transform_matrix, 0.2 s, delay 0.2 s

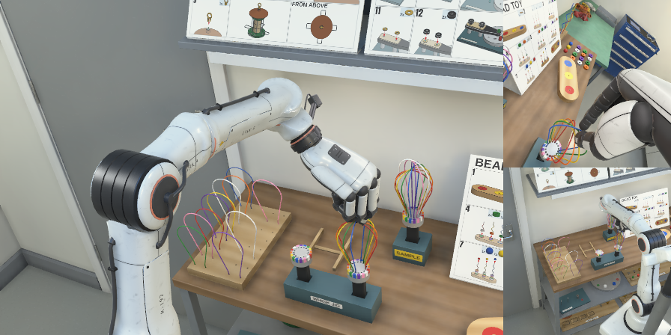R 491 -312 267, 1 -2 -100, -40 -92 2, 0, tips 21 54 177, 23 80 178, 9 63 98, -14 58 87, -31 57 79. Base. Camera -477 -362 1098, 79 21 -57, 15 -98 -14
matrix: 0.918 -0.398 0.007 0.491 -0.397 -0.917 -0.024 -0.312 0.015 0.019 -1.000 0.267; gripper: 0.000; thumb: 0.021 0.054 0.177; index: 0.023 0.080 0.178; middle: 0.009 0.063 0.098; ring: -0.014 0.058 0.087; little: -0.031 0.057 0.079
base: 0.000 0.000 0.000

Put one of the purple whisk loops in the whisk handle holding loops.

matrix: 0.917 -0.398 0.007 0.490 -0.398 -0.917 -0.023 -0.312 0.016 0.019 -1.000 0.267; gripper: 0.002; thumb: 0.021 0.049 0.177; index: 0.022 0.084 0.178; middle: 0.008 0.063 0.103; ring: -0.014 0.058 0.091; little: -0.030 0.056 0.084
